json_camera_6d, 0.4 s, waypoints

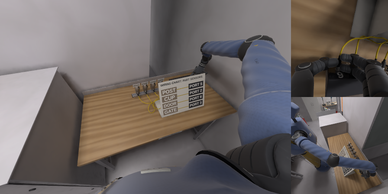R 501 -161 1090, -20 75 63, -88 14 -45, 3, tips 0 -14 160, 15 11 161, -15 11 161. Base. Head -15 48. Camera 771, 0 -66 -75
{"arm": {"position": [0.501, -0.161, 1.090], "rotation": [0.424, 0.645, -0.636, -0.884, 0.141, -0.446], "gripper": 0.003, "thumb": [0.000, -0.014, 0.160], "index": [0.015, 0.011, 0.161], "middle": [-0.015, 0.011, 0.161]}, "base": [0.000, 0.000, 0.000], "head": [-0.262, 0.839]}

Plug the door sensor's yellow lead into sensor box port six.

{"arm": {"position": [0.501, -0.159, 1.087], "rotation": [0.427, 0.645, -0.634, -0.882, 0.143, -0.449], "gripper": 0.000, "thumb": [0.000, 0.001, 0.150], "index": [0.015, -0.002, 0.154], "middle": [-0.015, -0.001, 0.154]}, "base": [0.000, 0.000, 0.001], "head": [-0.261, 0.839]}
